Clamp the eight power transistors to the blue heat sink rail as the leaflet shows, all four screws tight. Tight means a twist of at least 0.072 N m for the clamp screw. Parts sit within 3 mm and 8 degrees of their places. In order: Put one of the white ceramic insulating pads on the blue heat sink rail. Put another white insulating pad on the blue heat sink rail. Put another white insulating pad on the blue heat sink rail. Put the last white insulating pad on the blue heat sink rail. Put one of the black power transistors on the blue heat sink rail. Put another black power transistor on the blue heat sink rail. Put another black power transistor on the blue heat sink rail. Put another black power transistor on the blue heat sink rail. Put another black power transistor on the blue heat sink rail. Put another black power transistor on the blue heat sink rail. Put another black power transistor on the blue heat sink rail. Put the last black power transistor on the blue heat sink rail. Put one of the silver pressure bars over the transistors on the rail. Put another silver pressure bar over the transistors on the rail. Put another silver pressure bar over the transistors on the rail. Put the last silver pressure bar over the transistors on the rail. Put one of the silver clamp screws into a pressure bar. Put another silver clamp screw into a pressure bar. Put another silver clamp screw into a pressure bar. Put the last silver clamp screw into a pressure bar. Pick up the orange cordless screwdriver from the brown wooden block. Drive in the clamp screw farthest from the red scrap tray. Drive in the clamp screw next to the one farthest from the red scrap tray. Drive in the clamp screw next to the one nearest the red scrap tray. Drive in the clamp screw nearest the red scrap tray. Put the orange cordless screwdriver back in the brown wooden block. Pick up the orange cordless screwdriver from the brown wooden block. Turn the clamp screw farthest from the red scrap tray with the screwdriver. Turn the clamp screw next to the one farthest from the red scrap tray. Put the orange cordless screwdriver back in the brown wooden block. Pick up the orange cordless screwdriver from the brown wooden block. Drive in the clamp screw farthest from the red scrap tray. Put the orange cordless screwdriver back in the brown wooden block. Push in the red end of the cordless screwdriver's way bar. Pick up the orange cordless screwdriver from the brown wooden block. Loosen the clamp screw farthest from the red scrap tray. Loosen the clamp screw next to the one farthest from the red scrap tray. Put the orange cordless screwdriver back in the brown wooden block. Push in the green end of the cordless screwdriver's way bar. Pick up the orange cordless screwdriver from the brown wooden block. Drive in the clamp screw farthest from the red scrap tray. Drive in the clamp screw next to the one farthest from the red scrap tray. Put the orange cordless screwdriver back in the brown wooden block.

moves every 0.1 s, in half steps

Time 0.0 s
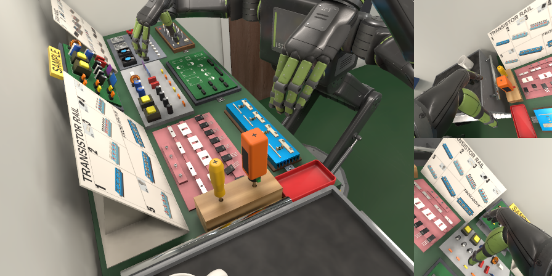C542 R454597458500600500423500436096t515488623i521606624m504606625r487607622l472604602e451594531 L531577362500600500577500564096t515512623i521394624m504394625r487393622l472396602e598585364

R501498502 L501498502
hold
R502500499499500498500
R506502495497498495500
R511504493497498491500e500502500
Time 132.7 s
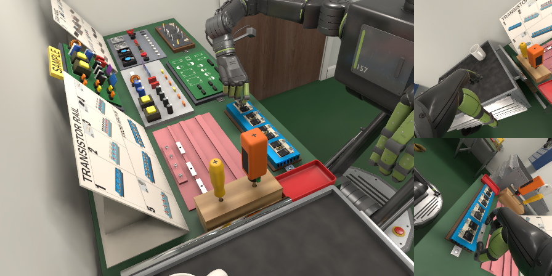C542 R508642447490599497540501409029t516516608i516577609m507544564r490542557l478541552e527599538 L559576325500600500587500549096t515512623i521394624m504394625r487393622l472396602e625585315

R526524512
R511512505
R504502501
hold
hold
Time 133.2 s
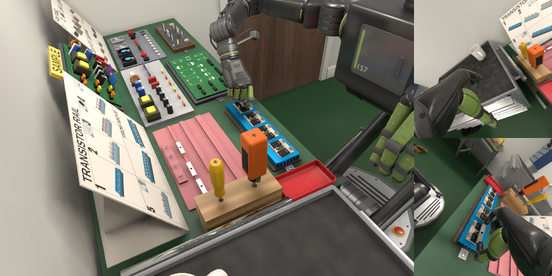C542 R510644448492600497540500409029t516516608i516577609m507544564r490542557l478541552e529599540 L559577325500600500587500549096t515512623i521394624m504394625r487393622l472396602e625585315

R501502498498502499500
R499506496498506499500
R499508496
R502508499
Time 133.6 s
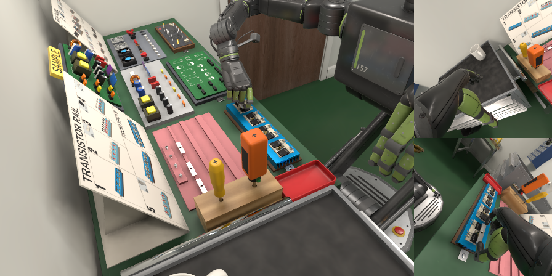C542 R510646447492600496538500407029t516516608i516577609m507544564r490542557l478541552e529600540 L559577325500600500587500549096t515512623i521394624m504394625r487393622l472396602e625585315

R502506499
R502504501
R503502503501500496500
R505500504502500492500
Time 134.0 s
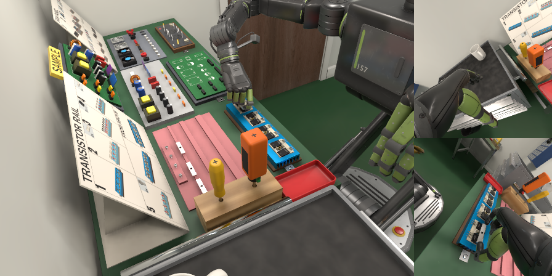C542 R510647447494600497538499407029t516516608i516577609m507544564r490542557l478541552e528600539 L559577325500600500587500549096t515512623i521394624m504394625r487393622l472396602e625585315

R503502503506500487500
R500502500510500482500
R499502498508500481500
R499500498506500487500
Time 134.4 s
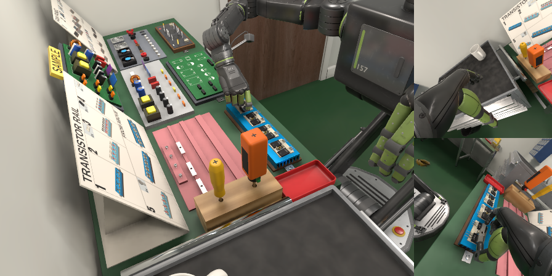C542 R511648447506600502538500407029t516517608i516577609m507544564r490542557l478541552e526600536 L559577325500600500587500549096t515512623i521394624m504394625r487393622l472396602e625585315

R500500500504500493500
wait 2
Rt500502500i500498500
Rt500501500i500499500
R502498501t500499502i500501502
Rt500498502
R502496501i500501502
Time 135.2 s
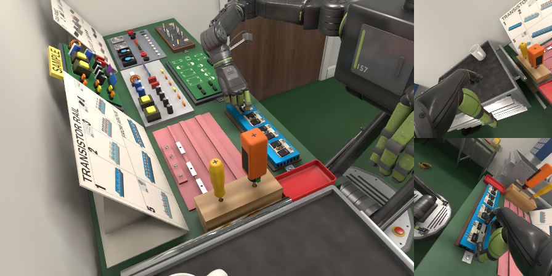C542 R511648447509600503538500407031t516515609i516578610m507544564r490542557l478541552e525600535 L559577325500600500587500549096t515512623i521394624m504394625r487393622l472396602e625585315

R502488501
R499480498
R489472488499500502500i500501500m500500503r500500502l500500502
R474466475t500499500i500502500m500500506r500499504l500500503
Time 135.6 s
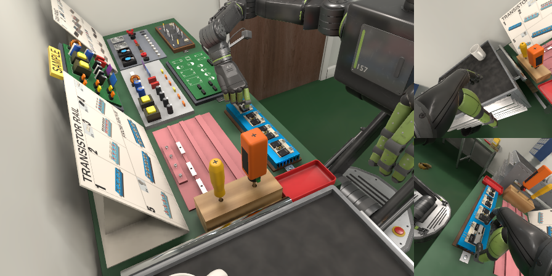C542 R509644446508600503538500407032t516514610i516579611m507544565r490542558l478541553e524600534 L559577325500600500587500549096t515512623i521394624m504394625r487393622l472396602e625585315

R453468461496500505500m500500506l501498505
R437472447495498511500t499499500m500500506l500499503e467488444
R428478443496498513500r500500502e465486435
R422484439496500513500t500499500r500500502l500500502e467488429
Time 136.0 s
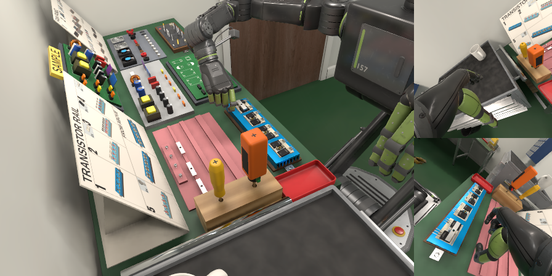C542 R496638435502600501539500408033t515514610i516580611m507544573r490541562l478540557e517597522 L559577325500600500587500549096t515512623i521394624m504394625r487393622l472396602e625585315

R420496438494500513500m500500501r500500502
R419502438494498513500r500500502
R422512441494498513500r500500502l501499501
R426518442493500515500
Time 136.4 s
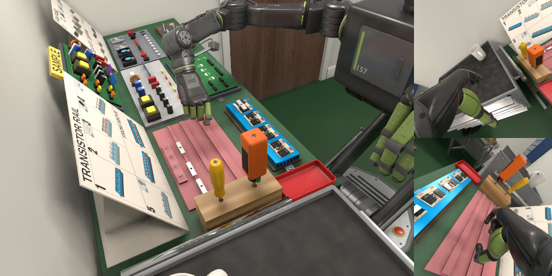C542 R478639422494600497540500408034t515513610i516580611m507544574r490541565l478540559e510598505 L559576325500600500587500549096t515512623i521394624m504394625r487393622l472396602e625585315

R429526443493500515500r500499501e486508423
R435534445494500513500
R456538459497500510500
R478540475498500506500
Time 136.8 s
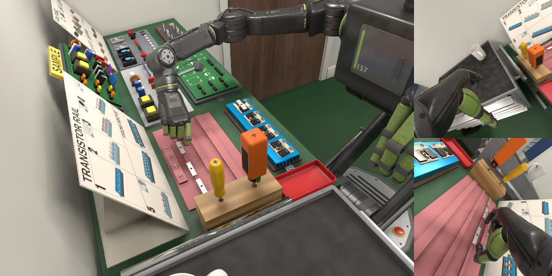C542 R464646410486599494540500408034t515513610i516580611m507544574r490540566l479539560e508601489 L559577325500600500587500549096t515512623i521394624m504394625r487393622l472396602e626585315

R493522489
R498506499
R499498504499500502500
R501498502
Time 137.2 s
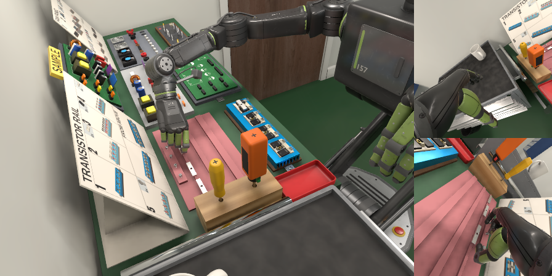C542 R462649409484599493540500408034t515513610i516580611m507544574r490540566l479539560e508602487 L559577325500600500587500549096t515512623i521394624m504394625r487393622l472396602e626585315

R502500501
R503510503499500502500
R504520507
R502522507
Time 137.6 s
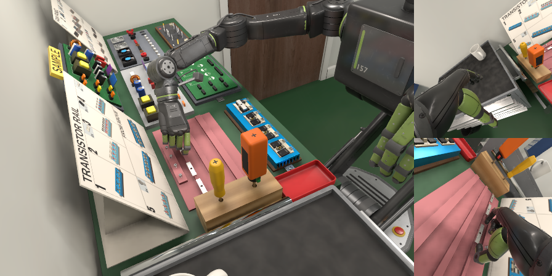C542 R463652409484598493540500408034t515513610i516580611m507544574r490540566l479539560e508604488 L559577325500600500587500549096t515512623i521394624m504394625r487393622l472396602e625585315

R503518505
hold
R501502502
Ri500501501
hold
Rt501505497i501495497
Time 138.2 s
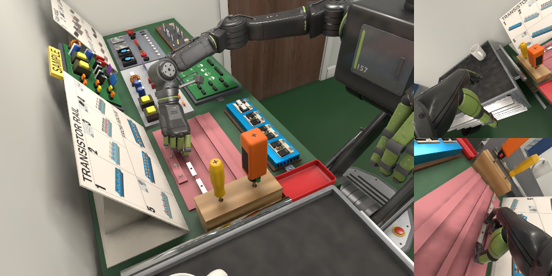C542 R463654409484598492540500408034t515513610i516581611m507544574r490540566l479539560e509605488 L559577325500600500587500549096t515512623i521394624m504394625r487393622l472396602e625585315

hold
hold
Rt499501501i499500501
Rt500503500i500497500m500500497r500501498l500500498
Rt500503500i500497500r500500497l501500497
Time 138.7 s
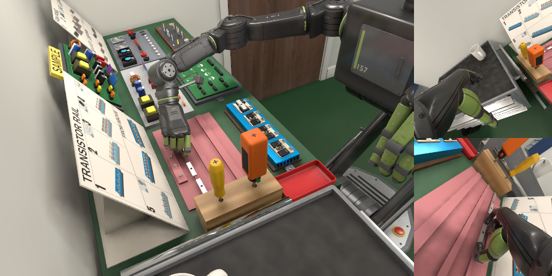C542 R463654410484598493540500408030t516516608i516578609m507544573r490540565l479539559e509605488 L559577325500600500587500549096t515512623i521394624m504394625r487393622l472396602e625585315

Rm500500497r500500497
Rm500500497r500500497l501500497
Rm500500497r500500497
Rm500500497r500500497l500500498
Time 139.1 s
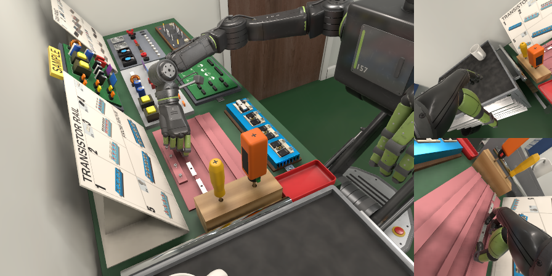C542 R463654410484598493540500408030t516516608i516578609m507544569r490540561l479539555e509605488 L559577325500600500587500549096t515512623i521394624m504394625r487393622l472396602e625585315

Rm500500497l500501498
R502498501
R502492501m500501498r500501498l500501499
R502484501
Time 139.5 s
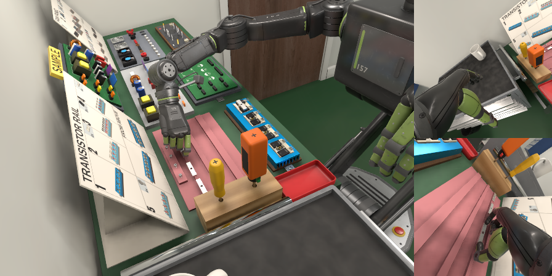C542 R463654409484598493540500408029t516516608i516577609m507544566r490540559l479540553e509605488 L559577325500600500587500549096t515512623i521394624m504394625r487393622l472396602e625585315

R501480502r500501499l500501499
R503478503m500500499r499501499
R513468506r499502499
R528454513e500474527 Le500502500
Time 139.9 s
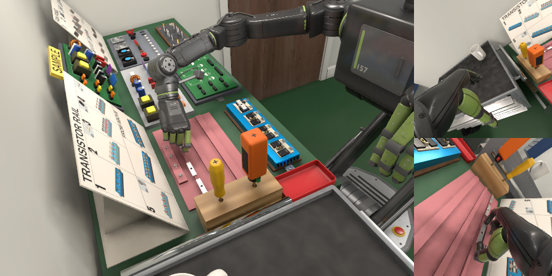C542 R464649410484598493540500408029t516517608i516577609m507545564r490542557l478541552e508603490 L559577325500600500587500549096t515512623i521394624m504394625r487393622l472396602e625585315

R551450524501498498500e501470551
R574454531501498496500
R585464538503500497500
R588476539502500494500
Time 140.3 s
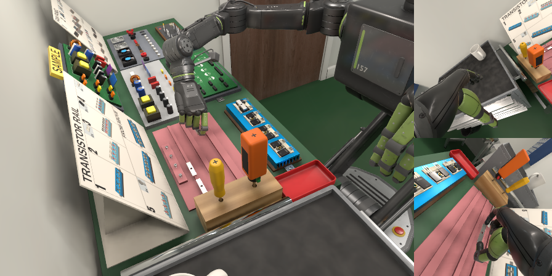C542 R478640416485599494541501409029t516517608i516577609m507545564r490543557l478541552e510598504 L559577325500600500587500549096t515512623i521394624m504394625r487393622l472396602e626585315

R588484539502500494500e518488564
R590488540502500494500
R593494539502500494500
R593500539502500494500
